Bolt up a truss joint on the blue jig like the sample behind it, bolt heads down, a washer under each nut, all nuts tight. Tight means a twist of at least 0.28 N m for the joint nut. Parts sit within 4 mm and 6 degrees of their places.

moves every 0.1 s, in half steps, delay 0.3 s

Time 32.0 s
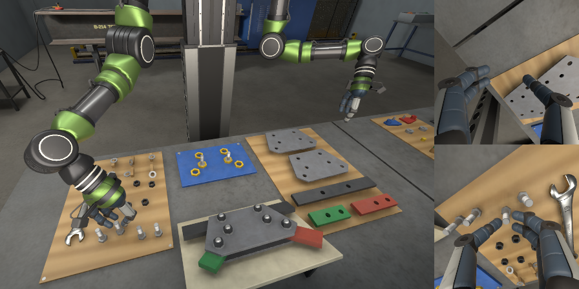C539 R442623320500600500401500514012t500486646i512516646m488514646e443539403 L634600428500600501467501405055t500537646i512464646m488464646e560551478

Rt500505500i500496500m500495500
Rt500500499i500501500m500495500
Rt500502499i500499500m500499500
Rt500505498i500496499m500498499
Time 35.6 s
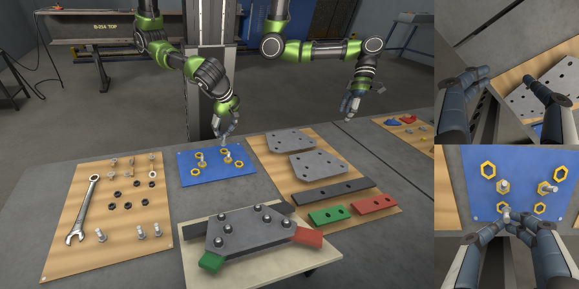C539 R512614403496600493409493459000t500492645i512512646m488504645e439548462 L634600428500600501467501405055t500537646i512464646m488464646e560551478

R499502502
hold
hold
hold
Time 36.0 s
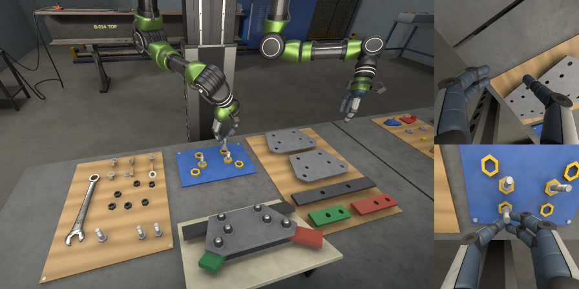C539 R512617403497600493409494459000t500492645i512512646m488504645e439548462 L634600428500600501467501405055t500537646i512464646m488464646e560551478

R501506496508510499500
R502512494514520498500
R504514495
R501512498508512499500
R500508500503502500500
R500506500
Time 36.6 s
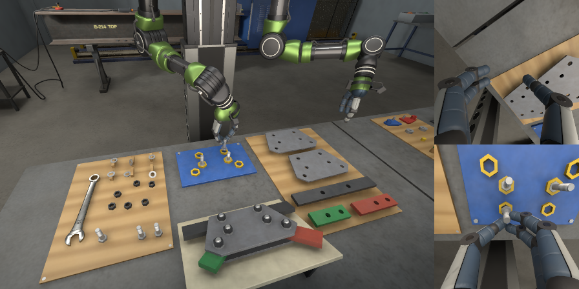C539 R512618402497600497407497464000t500492645i512512646m488504645e441549461 L634600428500600501467501405055t500537646i512464646m488464646e560551478

R500504503500502500500
R499502504500506500500
R496502505500502500500
R495504504498496499500
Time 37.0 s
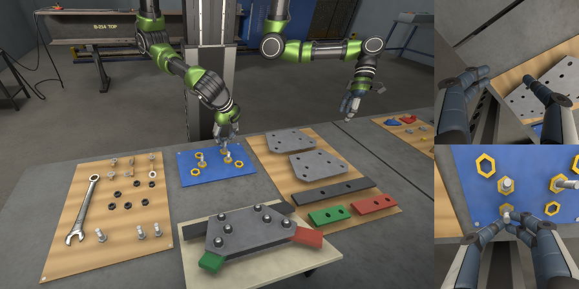C539 R513620402497600500406498466000t500492645i512512646m488504645e442549461 L634600428500600501467501405055t500537646i512464646m488464646e560551478

R496504502498496499500
R499504502500500500500
R500506500
R500506500500502500500
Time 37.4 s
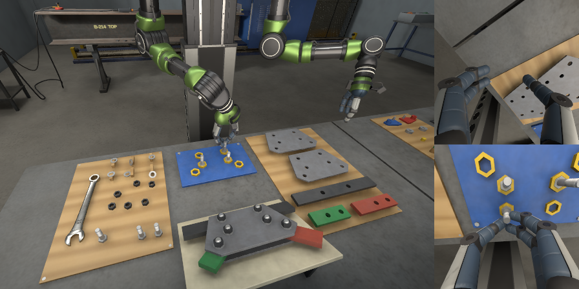C539 R512620403498600500406498467000t500492645i512512646m488504645e441549461 L634600428500600501467501405055t500537646i512464646m488464646e560551478

R500504500
hold
hold
hold
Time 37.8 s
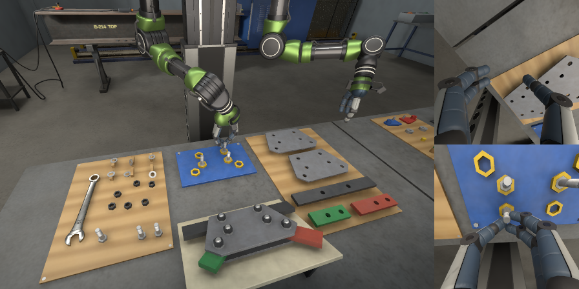C539 R512621403497600500406498467000t500492645i512512646m488504645e441549461 L634600428500600501467501405055t500537646i512464646m488464646e560551478

Rt500502500i500497499
Rt500500499i500499500
Rt500499500i500502500m500502500
Rt500497500i500503500m500503500
